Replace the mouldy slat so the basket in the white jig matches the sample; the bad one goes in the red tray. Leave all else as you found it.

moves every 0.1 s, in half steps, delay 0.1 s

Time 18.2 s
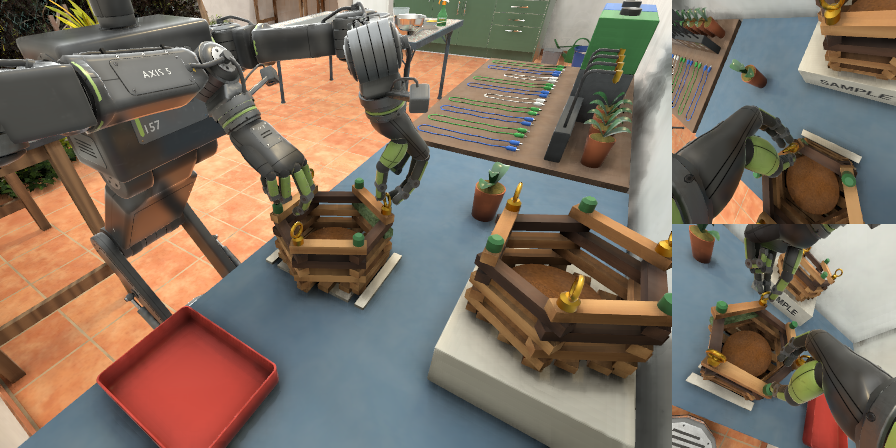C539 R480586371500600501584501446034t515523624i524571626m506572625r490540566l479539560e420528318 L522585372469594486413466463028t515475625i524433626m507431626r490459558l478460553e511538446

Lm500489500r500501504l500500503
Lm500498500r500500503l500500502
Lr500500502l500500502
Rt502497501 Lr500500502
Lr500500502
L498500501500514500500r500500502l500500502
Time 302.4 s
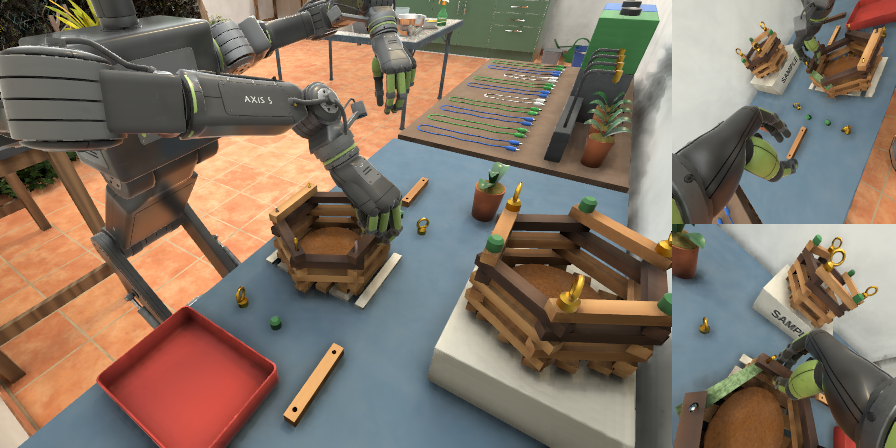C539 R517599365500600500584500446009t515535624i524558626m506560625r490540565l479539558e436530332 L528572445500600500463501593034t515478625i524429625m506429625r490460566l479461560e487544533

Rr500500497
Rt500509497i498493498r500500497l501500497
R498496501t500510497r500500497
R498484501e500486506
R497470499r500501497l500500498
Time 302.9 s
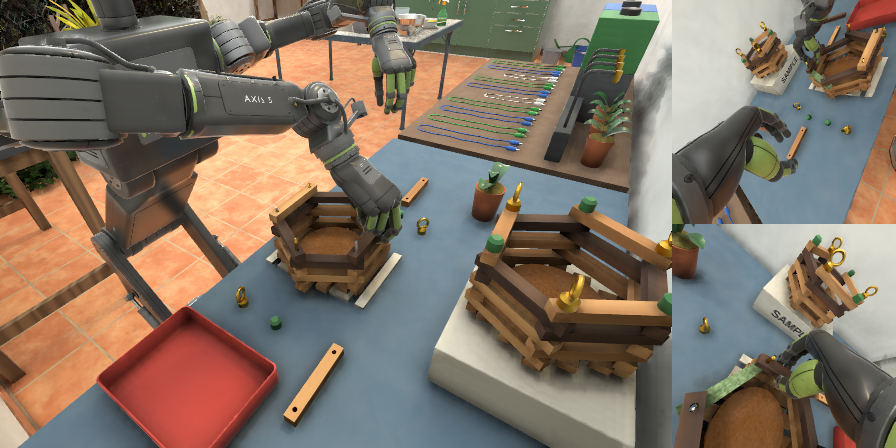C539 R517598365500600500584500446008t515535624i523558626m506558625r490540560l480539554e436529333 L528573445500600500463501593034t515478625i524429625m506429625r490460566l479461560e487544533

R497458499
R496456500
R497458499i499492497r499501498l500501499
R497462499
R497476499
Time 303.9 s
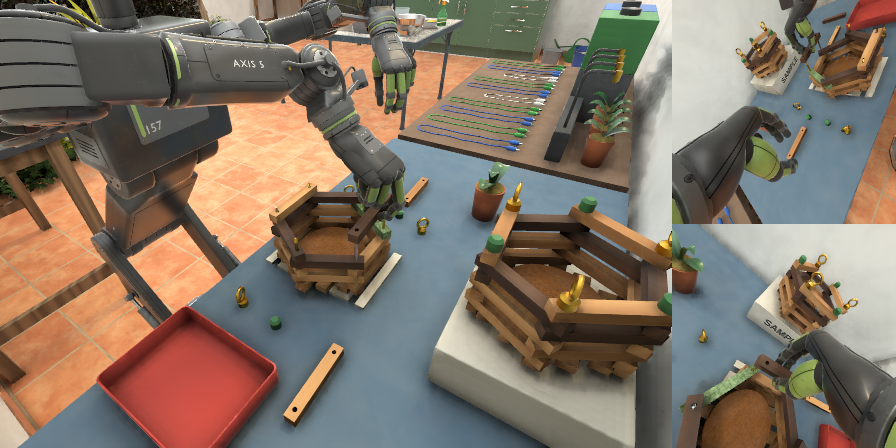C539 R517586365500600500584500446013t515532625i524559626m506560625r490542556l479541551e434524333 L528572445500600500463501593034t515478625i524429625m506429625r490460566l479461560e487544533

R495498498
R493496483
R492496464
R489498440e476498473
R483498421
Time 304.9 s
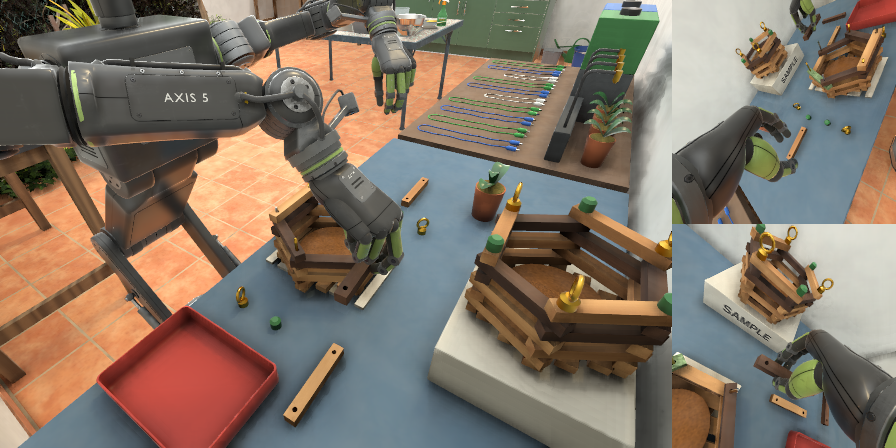C539 R511587330500600500584500446013t515532625i525559627m506560625r490543556l478542551e418527317 L528572445500600500463501593034t515478625i524429625m506429625r490460566l479461560e487543533

R485550415e475532476
R484570424
R486576434
R488576442 L497498499
R489566453
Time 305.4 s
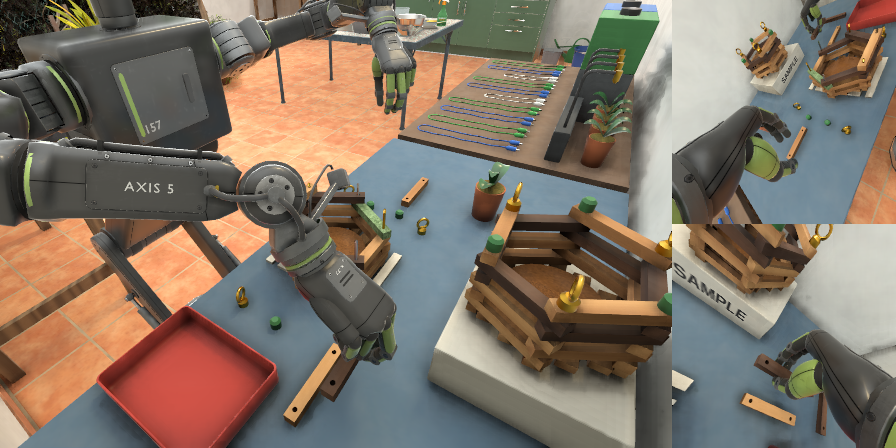C539 R508605310500600500584500446014t516532625i525559626m506560625r490543556l478542551e413538311 L528572445500600500463501593034t515478625i524429625m506429625r490460566l479461560e487543533

R492552469
R494540485e504518500
R497530493
R497524499
R498514501
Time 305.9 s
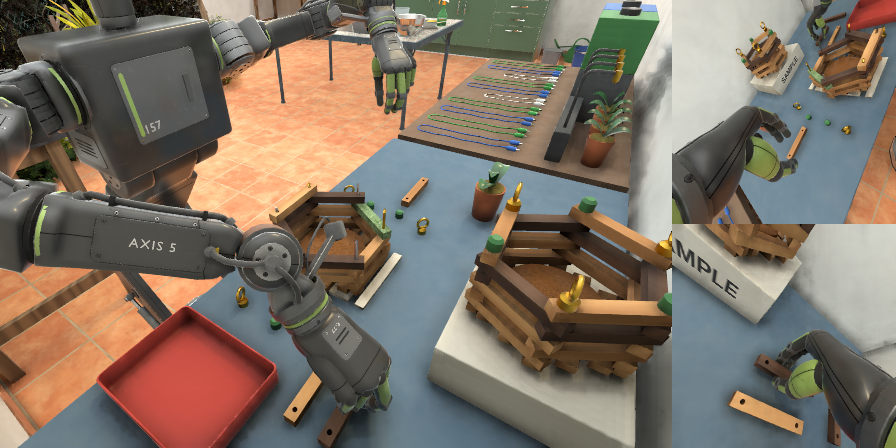C539 R507617305500600500584500446014t516532625i525559626m506560625r490543556l478542551e413544311 L528572445500600499463501593034t515478625i524429625m506429625r490460566l479461560e487543533

R497504499
hold
hold
R498500501
R498504501
R497506499
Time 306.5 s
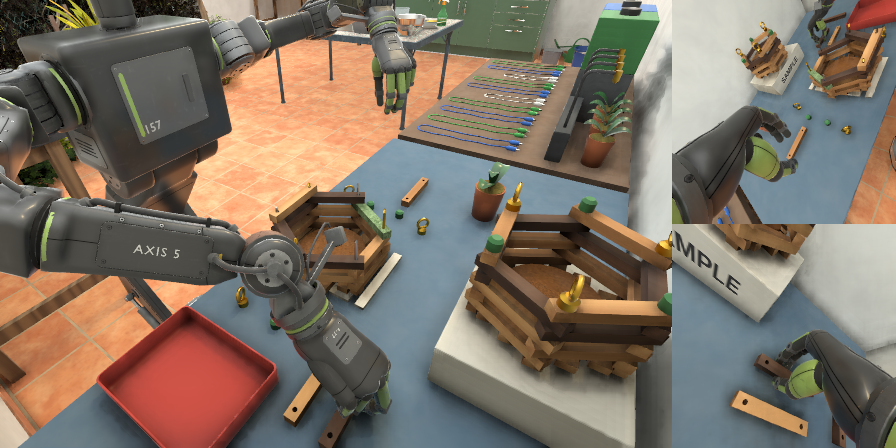C539 R507618305500600500584500446014t516532625i525559626m506560625r490543556l478542551e414545311 L528572445500600500463501593034t515478625i524429625m506429625r490460566l479461560e487543533

R497508499
R496510502
R496498500
hold
hold
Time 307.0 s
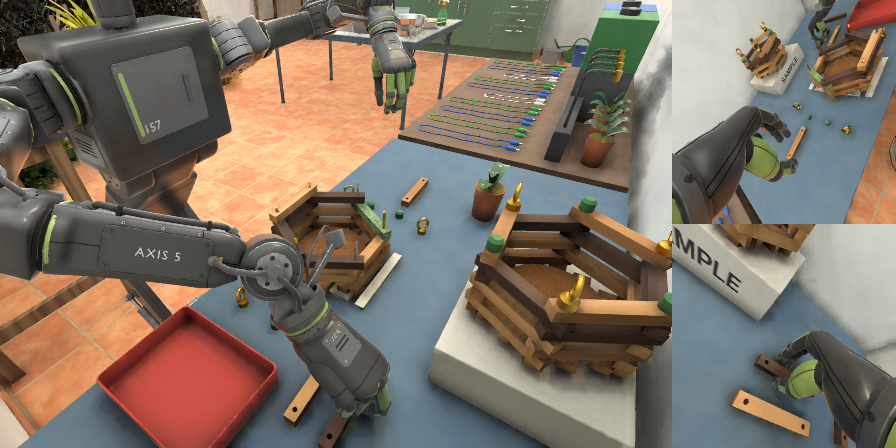C539 R507619305500600500584500446013t516532625i525559626m506560625r490543556l478542551e414545311 L528572445500600500463501593034t515478625i524429625m506429625r490460566l479461560e487543533

R498498501
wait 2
Rt502511497i499494498m500495498 L487500488500496500500
Rt501504499i500498499m500498499 L476502473500492500500
Rt500499500i500501500m500501500 L462504453500488500500
R496494500t500497500i500503500m500503500 L446508436500482500500
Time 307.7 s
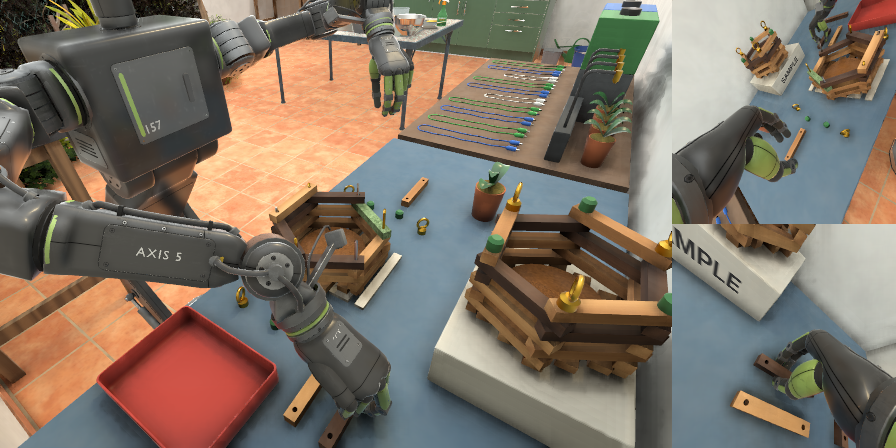C539 R507619305500600500584500446015t516531625i525560626m507560625r490543556l478542551e414545311 L525573441500600499459501591034t515478625i524429625m506429625r490460566l479461560e489542531

R496478500502500499500t500495500i500505500m500505500 L434512423502478499500
R494456500t500489499i499512499m500512500r500498504l500499501 L429512414502474499500
R485436506t499493499i499509499m500508500r500499504l501498505 L426514413500474500500e552436416
R472422516t499497500r500498507l500499504 L426514413500474500500e551428397
R454412525t499501500l500499503 L428512413500474500500e549430375
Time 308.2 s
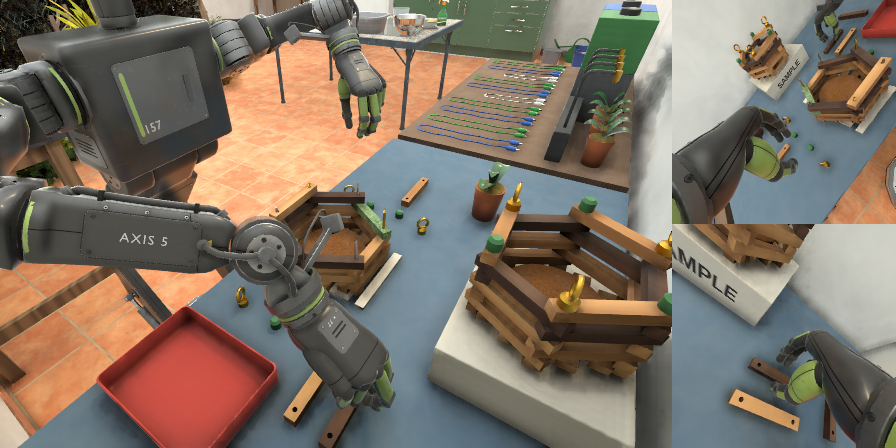C539 R505608306500600500584500445035t515521624i524571625m507571625r490541559l479540554e409538309 L507577419501600501440500580034t515478625i524429625m506429625r490460566l479461560e502527512

R442410532t500501500r500500503l500500502 L428512413500472500500e541438356
R440414533r500500502 L428512413498472501500e527444342
R444424531i500499500r500500502l500500502 L428514413498474501500e509454337
R458442524r500500502 L432512417500476500500e495466343
R474460517l500500502 L438512428500478500500e482480360
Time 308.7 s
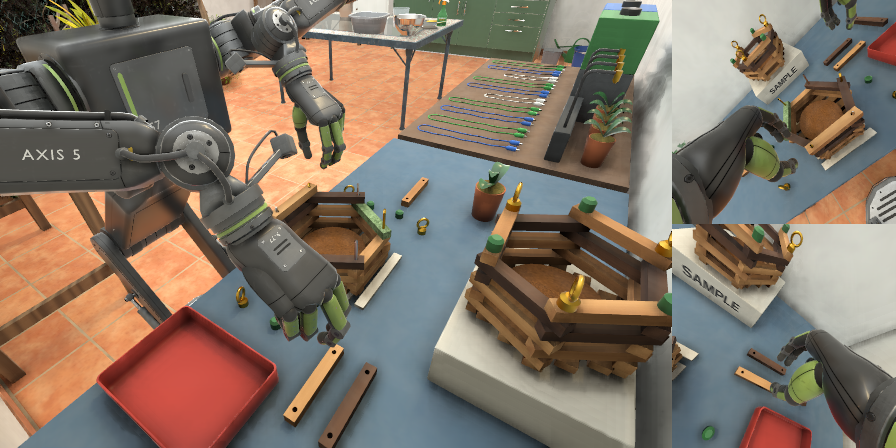C539 R491586314501600500584499446034t515522625i524571625m507571625r490540565l478540558e395528306 L488581394500600500422500563034t515478625i524429625m506429625r490460566l479461560e507513469

R489478509r500500501 L458516450500484500500e484494403
Rl501500501 L477520475498492501500e490504444
L491512493498496501500e497506477
hold
R500496504
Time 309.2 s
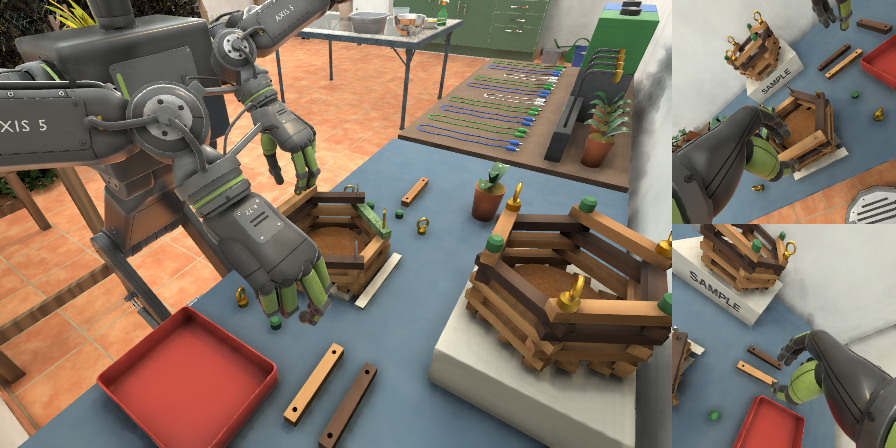C539 R488583315500600501584500446034t515522625i524571625m507571625r490540566l479540559e394527306 L479585384500600500416500554034t515478625i524429625m506429625r490460566l479461560e505512454

hold
hold
hold
hold
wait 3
R500498506 L500500506
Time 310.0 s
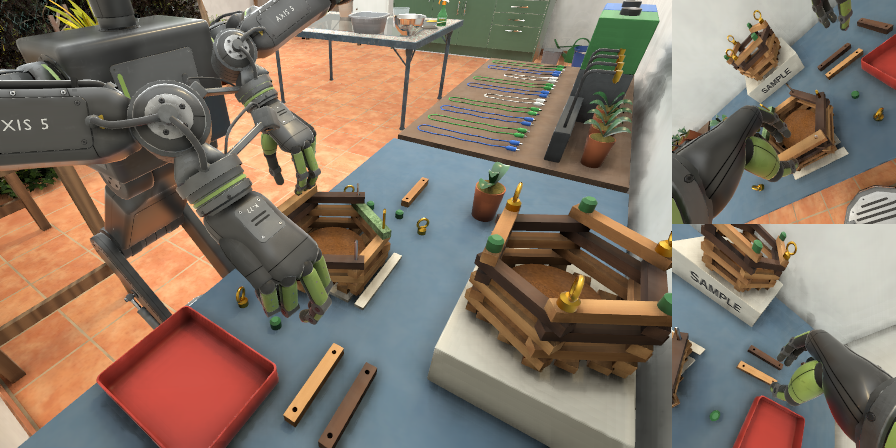C539 R488583316500600501584500446034t515522625i524571625m507571625r490540566l479540559e394526306 L479585384500600500416500554034t515478625i524429625m506429625r490460566l479461560e505512454

hold
hold
R499496503
hold
L501500502
L501514502
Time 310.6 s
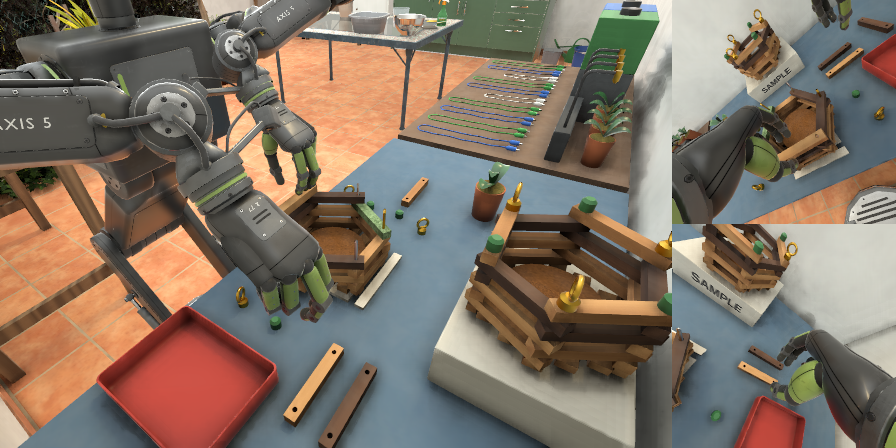C539 R488583316500600501584500446034t515522625i524571625m507571625r490540566l479540559e394526306 L480585384500600500416500554034t515478625i524429625m506429625r490460566l479461560e505513455

L502532499500502500500t500494500i500504500m500505500
L500538500
L501534502t500494500i500505500m500505500
L499518503t500495500i500505500m500505500
Lt500495500i500505500m500505500
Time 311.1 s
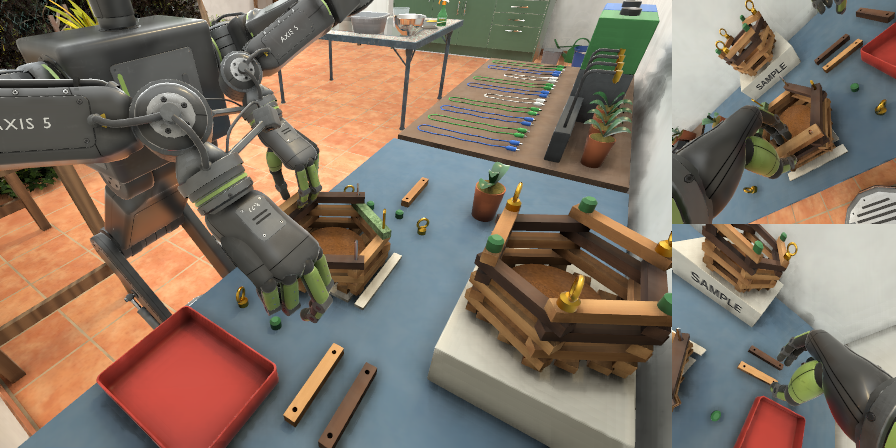C539 R489583316500600501584500446034t515522625i524571625m507571625r490540566l479540559e394526306 L480594384500600500417500555021t515471625i524435625m506435625r490460566l479461560e507518452

L499498503t500496500i500505500m500505500
Lt500495500i500505500m500505500
Lt500498500i500501500m500501500
Lt500494498i499502499m500502499r500500499l500500499
Lt501489496i499504498m500504497r500500497l500500497
Ll501500497
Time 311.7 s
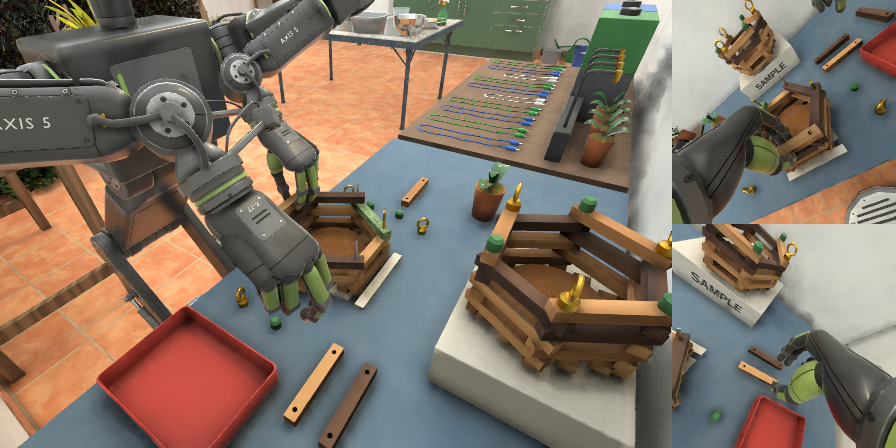C539 R488582316500600501584500446034t515522625i524571625m507571625r490540566l479540559e394526306 L480594384500600500417500555015t515468625i524438625m506438626r490460566l479461559e507518452

Lt500489497i499506499m500506498r500500497
Lt500490497r500500497l501499497
hold
L499490503r500500497l500500498
L499480503i499505498r500499497l500500498
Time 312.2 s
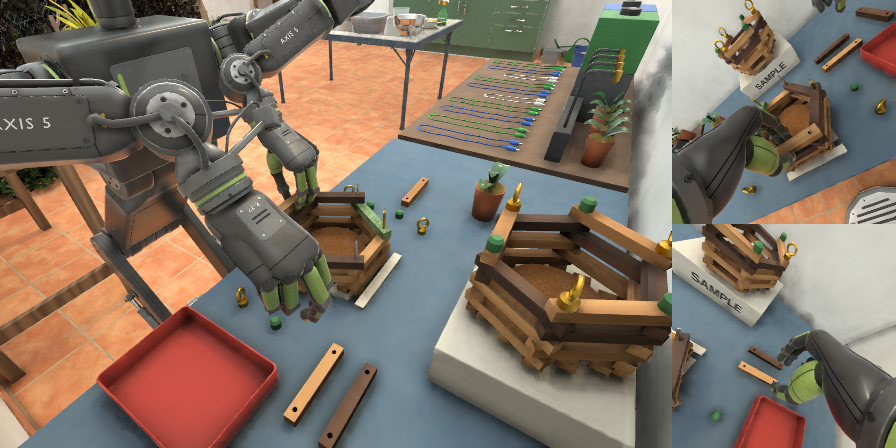C539 R488583316500600501584500446034t515522625i524571625m507571625r490540566l479540559e394526306 L480594384500600500417500555014t515467624i524439626m507439626r490460561l479460555e507517452

L499474503
L499470503r500499497l500499498e493480509
L499470503
L499474503
L499484503t501490497r500499499l500499499
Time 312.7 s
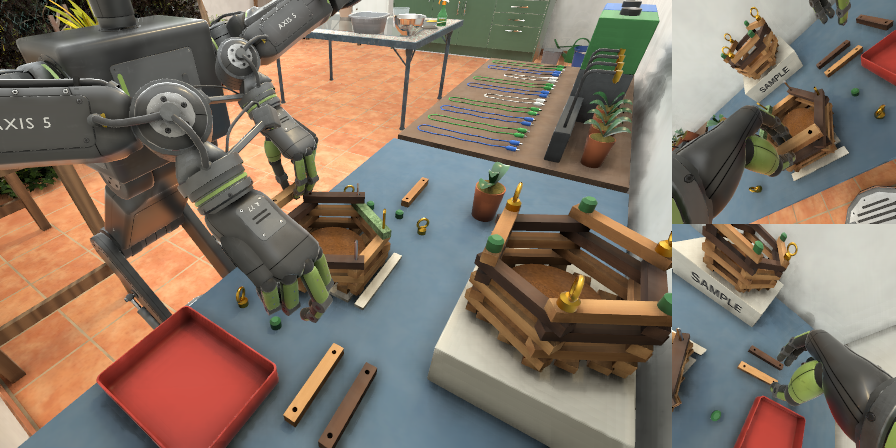C539 R488582316500600501584500446034t515522625i524571625m507571625r490540566l479540559e394526306 L480587384500600500417500555014t515467624i523439625m507439626r490459557l478459552e505513455

R501498502
hold
Lr499498499
L499498503
hold
L500498504
L508498514
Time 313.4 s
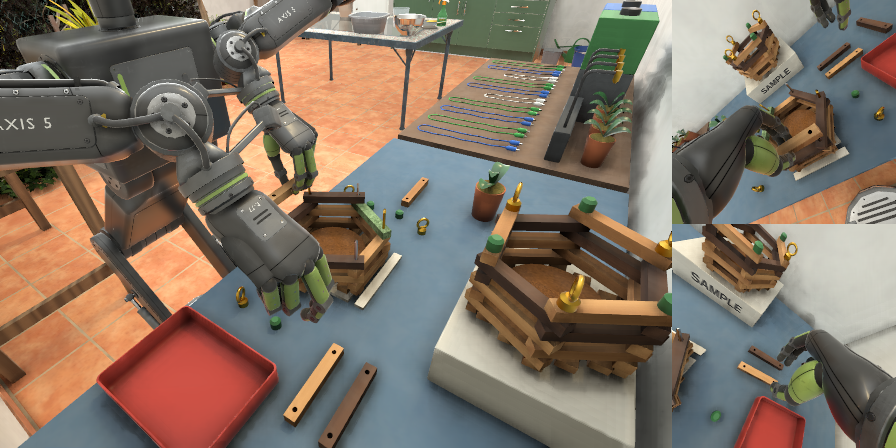C539 R489583316500600501584500446034t515522625i524571625m507571625r490540566l479540559e394526306 L480586384500600500417500555014t515467624i523439625m507439625r489457556l478458551e505513455

L518498527
L532498547
L546498566e515510591
L556498579e512514614
L561496586e506526627
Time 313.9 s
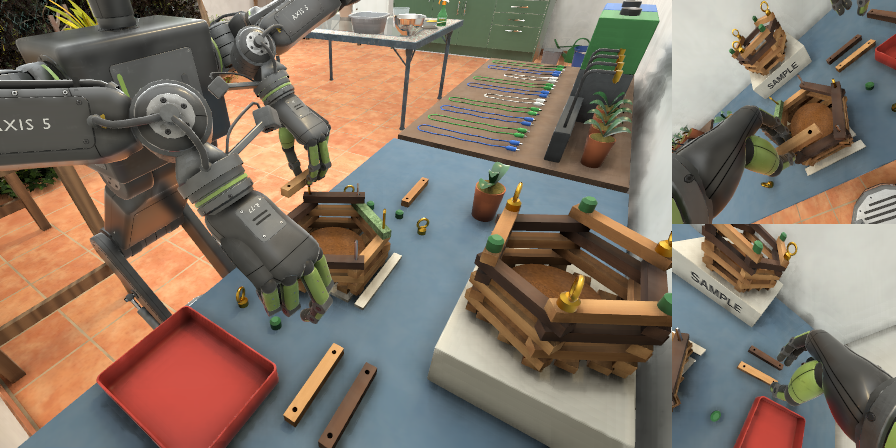C539 R489583316500600501584500446034t515522625i524571625m507571625r490540566l479540559e394526306 L489586396500600500417500555014t515467624i523439625m507439625r489457556l478458551e508515475

L561496587e496534633
L561498587e482540632
L561502587500500500500e471548630
L561508586e462556619
L556528579e460564603
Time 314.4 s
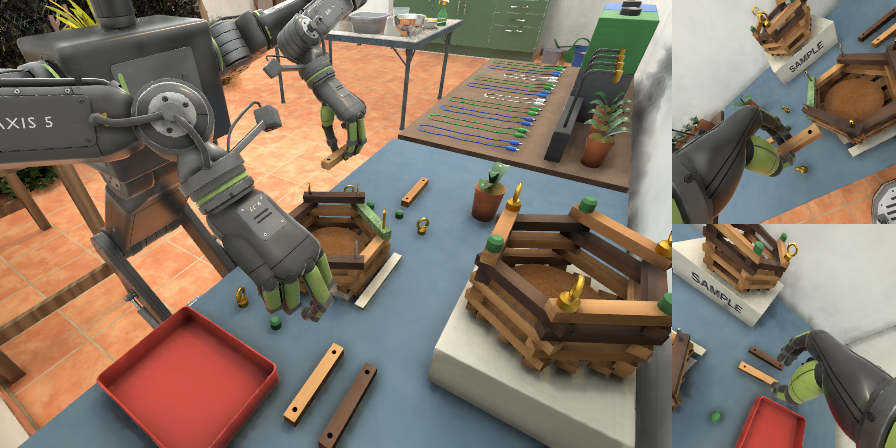C539 R489582316500600501584500446034t515522625i524571625m507571625r490540566l479540559e394526306 L506586420500600500417500555014t515467624i523439625m507439625r489457556l478458551e502528511

L553548571e460570583
L547564563e461562570
L541574559e462556554
L536572552499498498500
L531564546
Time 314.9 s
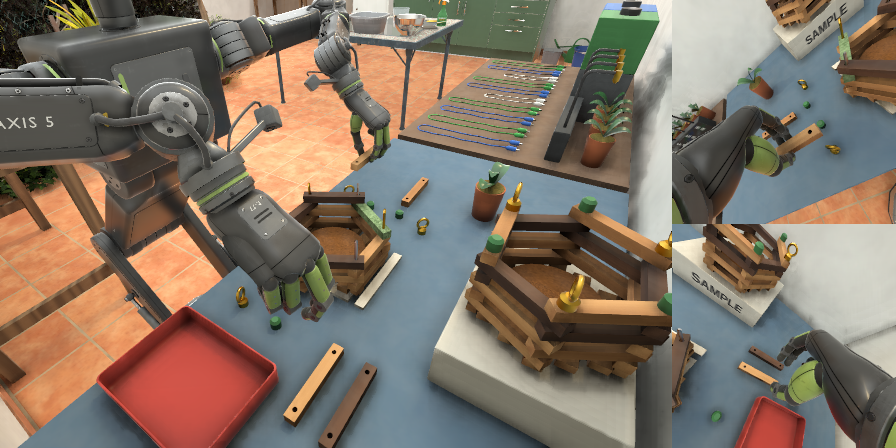C539 R489583316500600501584500446034t515522625i524571625m507571625r490540566l479540559e394527306 L520602439500600501416499555014t515467624i523439625m507439625r489457556l478458551e491544529

L522552532
L511542517500500500500
L502534506
L498528501
L498514501
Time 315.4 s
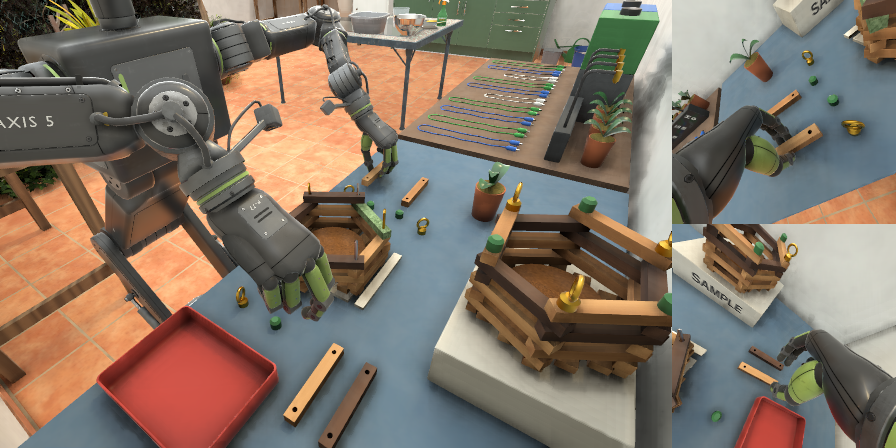C539 R489582316500600501584500446034t515522625i524571625m507571625r490540566l479540559e394527307 L525616445500600500416500555014t515467624i523439625m507439625r489457556l478458551e489547531

hold
hold
L497498499
L497498499t502490497m499506497
hold
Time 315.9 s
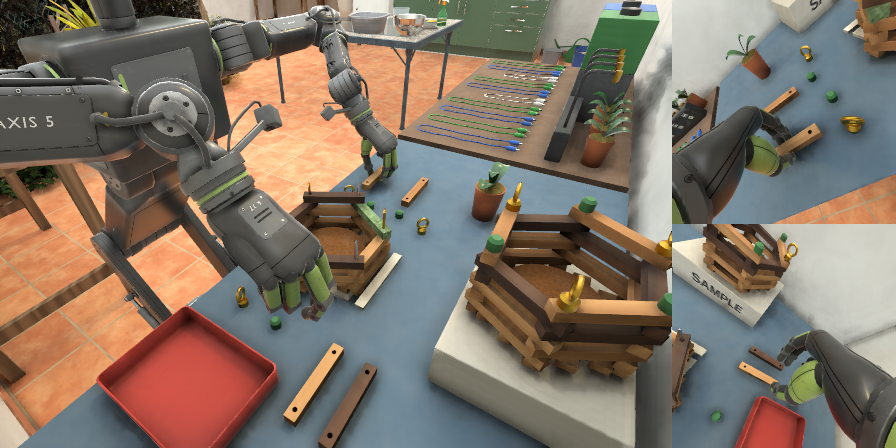C539 R489582316500600501584500446034t515522625i524571625m507571625r490540566l479540559e394527307 L525617445500600500416500555013t516467624i523439625m507439625r489457556l478458551e490547531

L498502501
L498506501
L497508499
L497508499
L498508501
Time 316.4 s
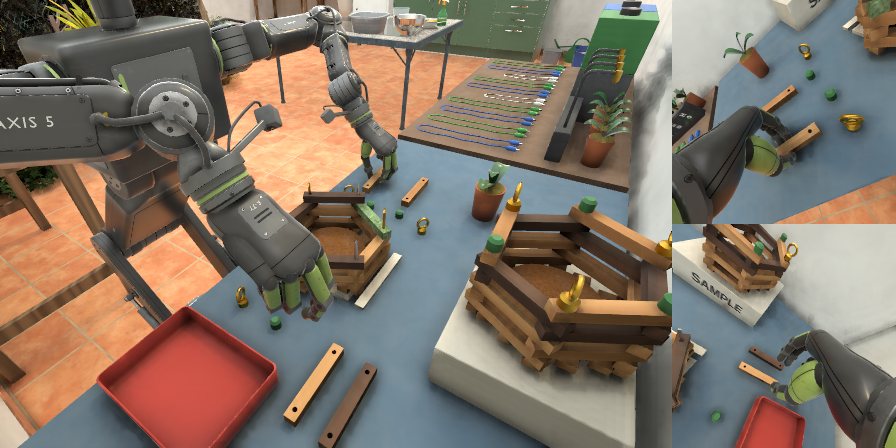C539 R489582316500600501584500446034t515522625i524571625m507571625r490540566l479540559e394527306 L525619445500600500416500555013t516468624i523439625m506440625r489457556l478458551e490548530

L498498501t500490498i500505499
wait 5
Li499504499m500504499
Lt500495498i500502499m500502499
Lt500501500i500499500m500500499
Lt500503500i500498500m500498500
Lt500504500i500496500m500496500
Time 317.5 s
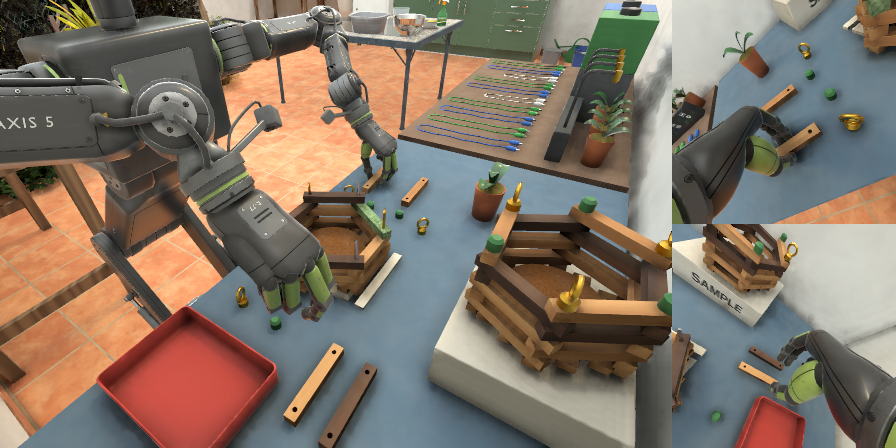C539 R489582316500600501584500446034t515522625i524571625m507571625r490540566l479540559e394527307 L525619445500600500416500555016t516469625i524438626m506438625r489457556l478458551e490548530

Lt500510500i500490500m500489500r500502502l500501502
Lt499511500i500489500m500492501r500501504l501502503
Li500490500r500502507l501503504
Lt499505499m500499500l501501505
Lt500499500i500499500m500499500r500500503
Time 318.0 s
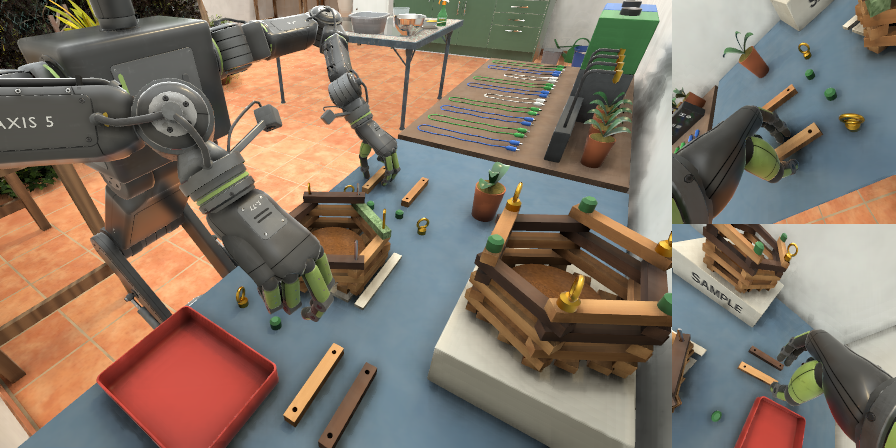C539 R489582316500600501584500446034t515522625i524571625m507571625r490540566l479540559e394527307 L525619445500600500416500555039t515481624i524425625m506430625r490459562l479461556e490548530

Lt500497500i500503500r500500502l500500503
Li500504500r500500502
Li500504500l500500502
L497484499i500503500r500500501
L497464497r500501501
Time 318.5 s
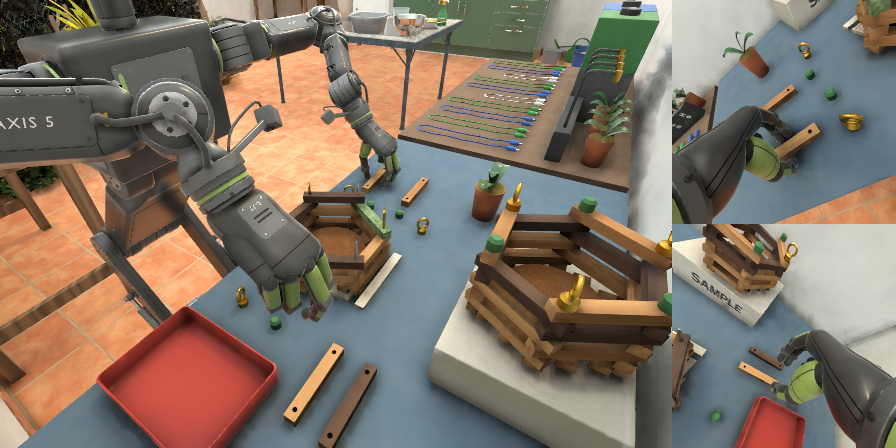C539 R489582316500600501584500446034t515522625i524571625m507571625r490540566l479540559e394527307 L525618445500600500416500555034t515478624i524429625m506429625r490459565l478461560e490548531

L486448482498512501500
L473440459498528501500i500499500
L463432441500540500500
L456426429500546500500
L455422426500550500500
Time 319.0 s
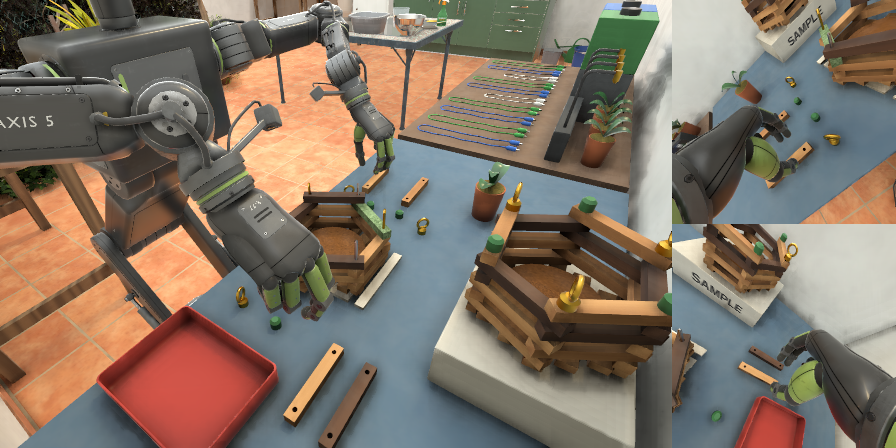C539 R489582316500600500584500446034t515522625i524571625m507571625r490540566l479540559e394527307 L518602433500600500434500575034t515478624i524429625m506429625r490460566l478461560e493543527

L455422426500550500500
L451430421500550500500
L447442416498550501500
L444460410498550501500
L443476407498550501500
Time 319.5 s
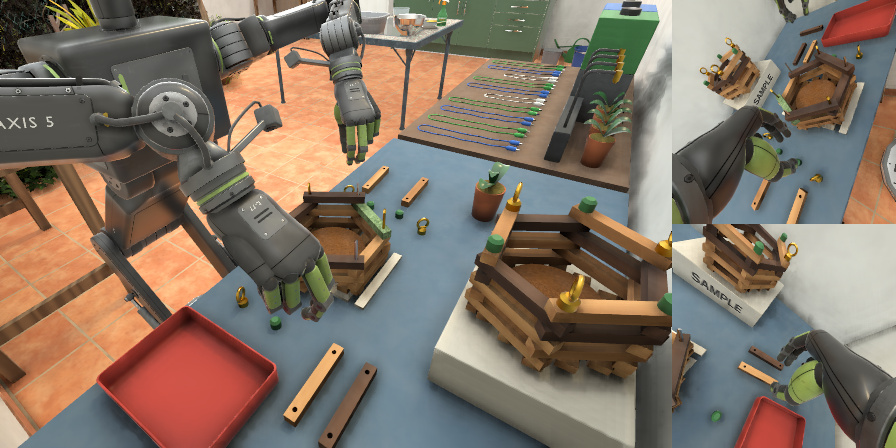C539 R489582316500600500584500446034t515522625i524571625m507571625r490540566l479540559e394527307 L504585410500600500477500597034t515478624i524429625m506429625r490460566l478461560e504532509

L448490415498544501500
L457498431498536501500e523484419
L471510456498524501500
L486522482
L495522498
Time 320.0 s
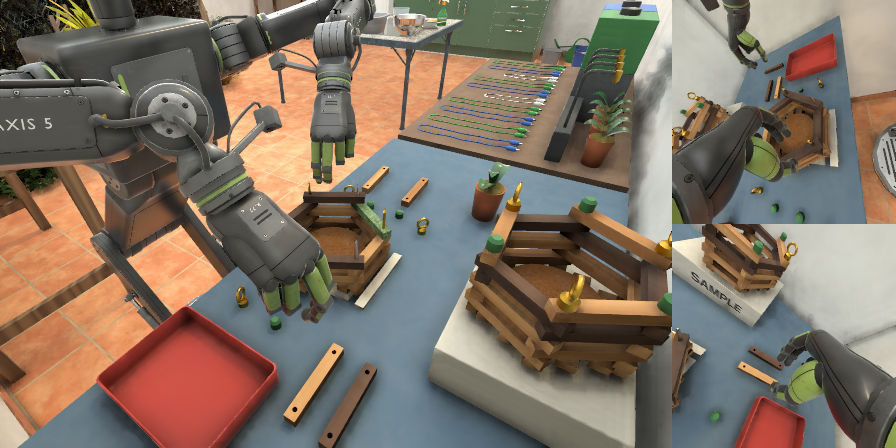C539 R489583316500600501584500446034t515522625i524571625m507571625r490540566l479540559e394527306 L495586393499600500506500600034t515478624i524429625m506429625r490460566l478461560e511529492

hold
L499500503500500500500
hold
hold
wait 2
L501512502
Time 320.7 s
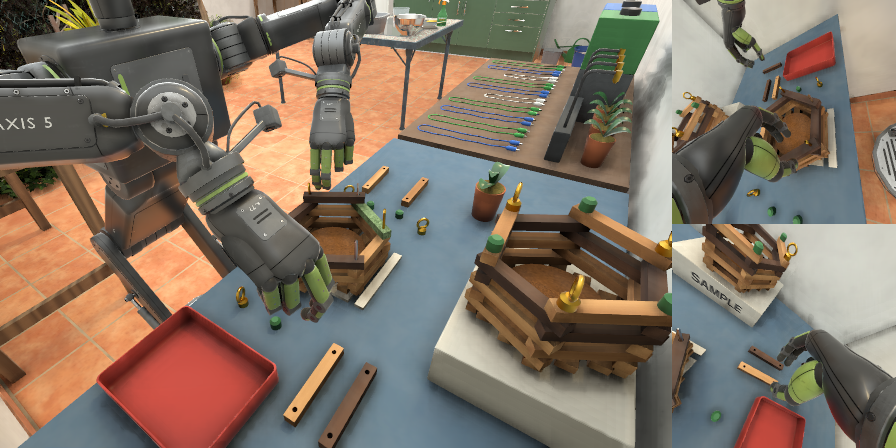C539 R489582316500600501584500446034t515522625i524571625m507571625r490540566l479540559e394527306 L495588393499600500506500600034t515478624i524429625m506429625r490460566l478461560e511529492

L502526504
L502532504
L502534504t500495500i500505500m500505500
L501530502
L499524503t500495500i500505500m500505500
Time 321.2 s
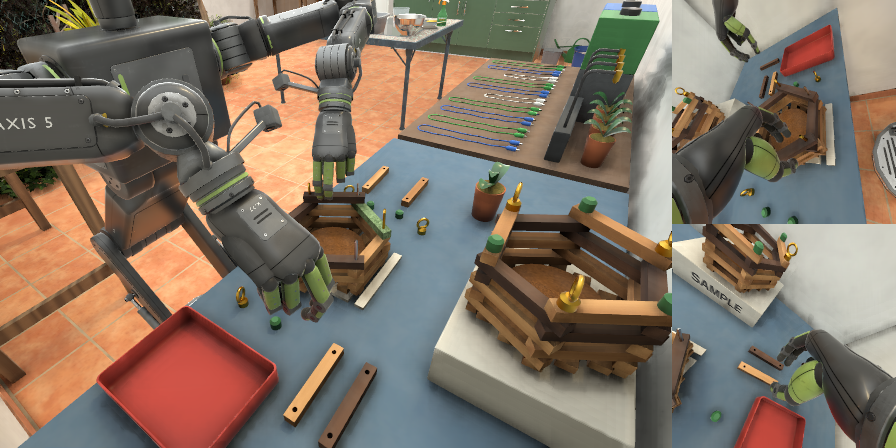C539 R489583316500600501584500446034t515522625i524571625m507571625r490540566l479540559e394527306 L495596394499600500505500600029t515476624i524431626m506431625r490460566l478461560e512533491

L498512501t500495500i500506500m500505500
Lt500496500i500505500m500505500
Lt500496500i500506500m500505500
Lt500496500i500502500m500502500
Lt499495500m500500499
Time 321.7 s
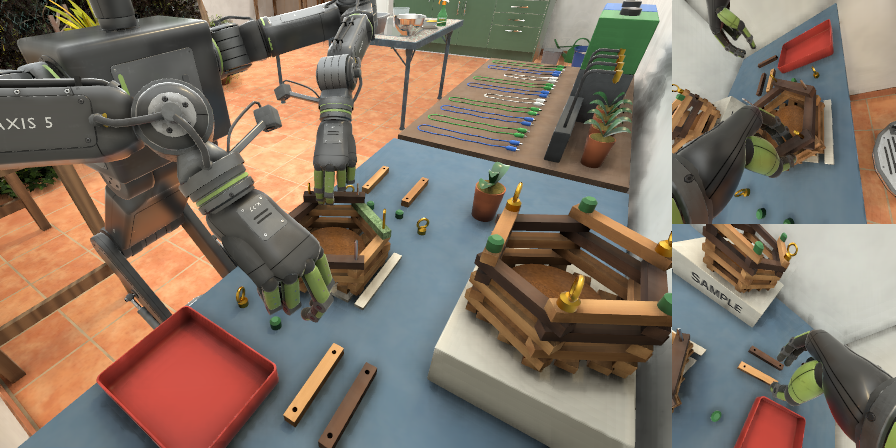C539 R489583316500600501584500446034t515522625i524571625m507571625r490540566l479540559e394527306 L495598393499600500506500600016t516469625i524438626m506438626r490460566l478461560e512534491

Lt500498499i499503499m500502499
Lt500494498i499506498m500505498r500500499l501500498
Lt501491497i499508498m500507498r500500497
Li499507498l501500497
Lt501491497r500500497
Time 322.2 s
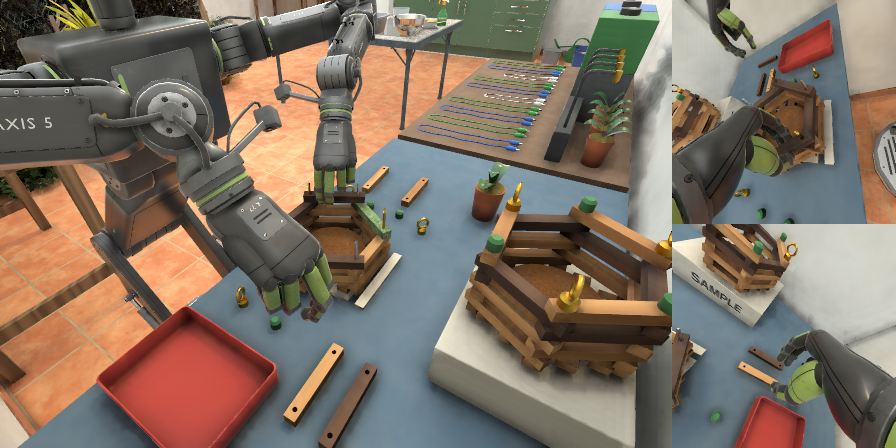C539 R489583316500600501584500446034t515522625i524571625m507571625r490540566l479540559e394527306 L495598393499600500505500600013t515467624i524440626m507439625r490460563l479461558e512534491

L497496503r500500497l501500497
L497484503m499505498
L499470503r500500497l500500498
L499460503i499507498r500499497l500500498e494478502
L499458503l500500498
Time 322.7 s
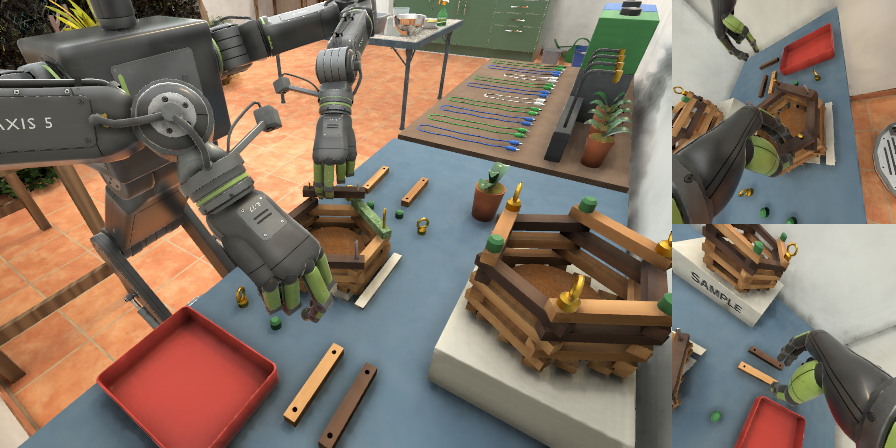C539 R489583316500600501584500446034t515522625i524571625m507571625r490540566l479540559e394527306 L495593394499600500505500600012t515467624i524439626m506439625r490460559l479461554e511531492

L498460501r500499498l500499498
L498464501r500499498
L498474501
Lr500499499l500499499
Lt500499500m500501500r500499499
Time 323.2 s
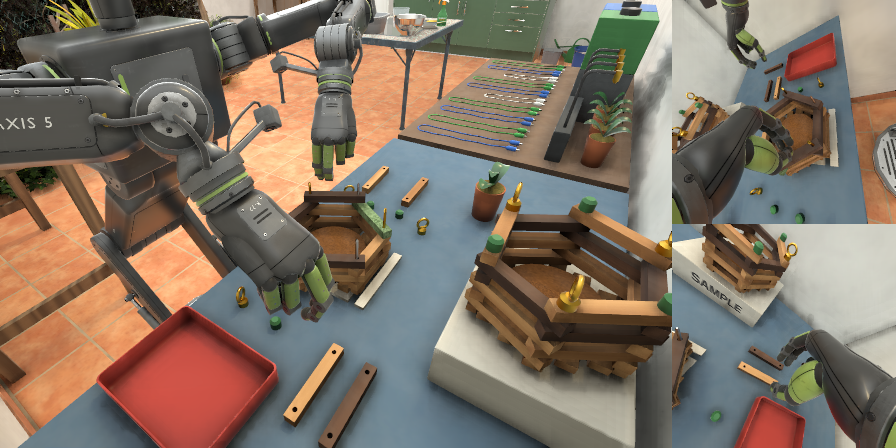C539 R489582316500600501584500446034t515522625i524571625m507571625r490540566l479540559e394527306 L495586394499600500505500600000t516459621i523446624m506444623r490458557l479460552e510529492

Lt499504503i501500502m501501502r500502510l500501508
Lr500502510
Lt499502502i500503501m500503501
Lt500497501i500504500m500505500l500500502
Lt500496500
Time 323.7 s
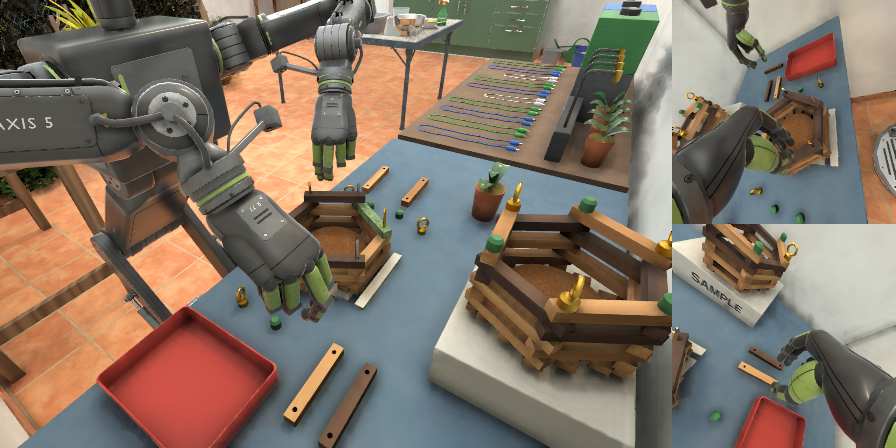C539 R489583316500600501584500446034t515522625i524571625m507571625r490540566l479540559e394527306 L495586394499600500505500600000t515461624i524448626m506447625r490460566l479461560e510529492

Lt500508500i500490500m500490500
Lt500518500i500481501m500480500
Li500481500
Li500489499
L498496501
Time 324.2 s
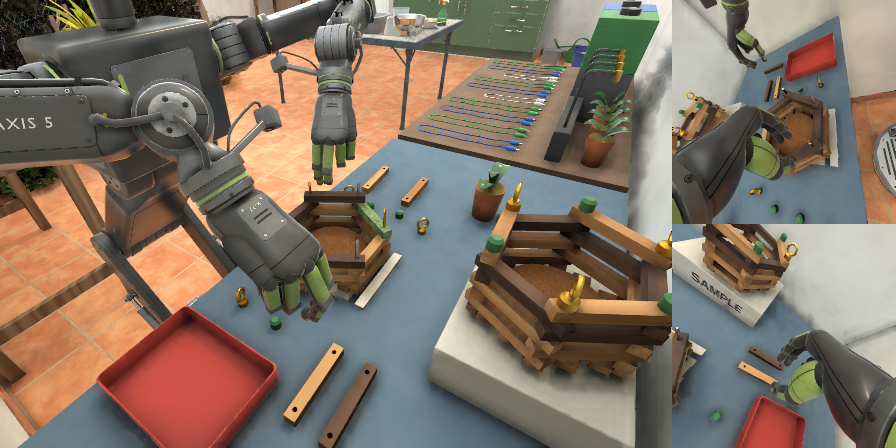C539 R489582316500600501584500446034t515522625i524571625m507571625r490540566l479540559e394527306 L495586394499600500505500600032t515477625i524430626m507429625r490460566l478461560e510529492

hold
hold
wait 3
L498494501
L498482501
L498476501501500497500
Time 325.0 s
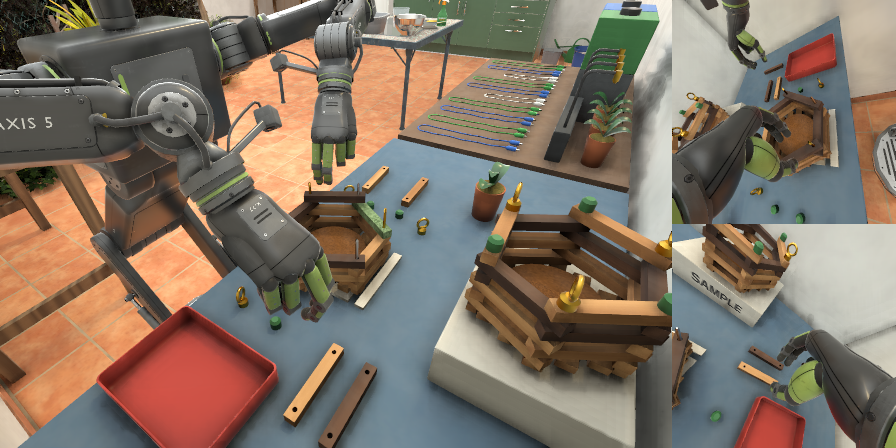C539 R489583316500600501584500446034t515522625i524571625m507571625r490540566l479540559e394527306 L495584394499600500505500600034t515478625i524428625m507429625r490460566l478461560e510528492

L496496502
L496520502500500500500
L499528503
L499520503
L499510503
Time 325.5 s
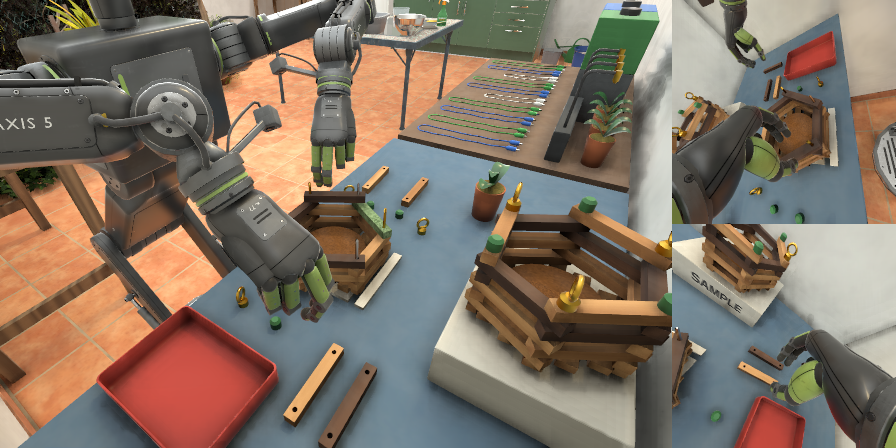C539 R489583316500600501584500446034t515522625i524571625m507571625r490540566l479540559e394527306 L495587394500600500506500600034t515478625i524428625m507429625r490460566l478461560e511530492

hold
hold
hold
L498498501
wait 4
L497498499
hold
hold
